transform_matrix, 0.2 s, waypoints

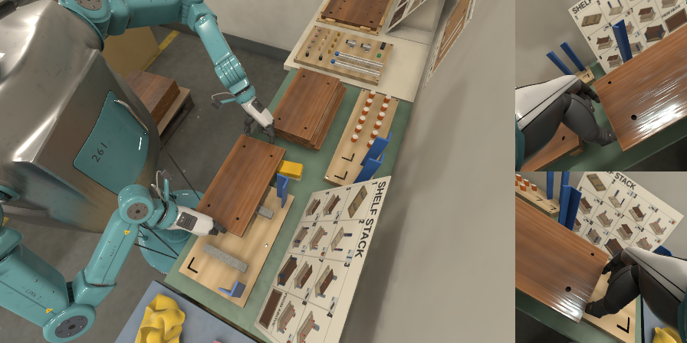R 343 -113 106, 8 22 -97, 94 -33 0, 45, tips 10 6 124, 12 89 125, 6 44 74. L 440 176 106, -7 -22 -97, -95 31 0, 44, tips 10 -7 124, 12 -88 125, 6 -44 73. Base. Camera 542 -285 808, -12 44 -89, 99 13 -6
right matrix: 0.322 0.943 0.077 0.343 0.916 -0.332 0.224 -0.113 0.237 -0.001 -0.972 0.106; gripper: 0.045; thumb: 0.010 0.006 0.124; index: 0.012 0.089 0.125; middle: 0.006 0.044 0.074
left matrix: -0.301 -0.951 -0.073 0.440 -0.925 0.310 -0.219 0.176 0.231 0.002 -0.973 0.106; gripper: 0.044; thumb: 0.010 -0.007 0.124; index: 0.012 -0.088 0.125; middle: 0.006 -0.044 0.073
base: 0.000 0.000 0.000

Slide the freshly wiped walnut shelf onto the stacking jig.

right matrix: 0.319 0.944 0.081 0.343 0.914 -0.330 0.235 -0.108 0.249 -0.001 -0.969 0.108; gripper: 0.046; thumb: 0.015 0.006 0.124; index: 0.015 0.088 0.125
left matrix: -0.313 -0.946 -0.078 0.439 -0.917 0.323 -0.235 0.170 0.248 -0.002 -0.969 0.108; gripper: 0.045; thumb: 0.015 -0.006 0.124; index: 0.015 -0.089 0.125; middle: 0.006 -0.044 0.072
base: -0.030 -0.088 0.002
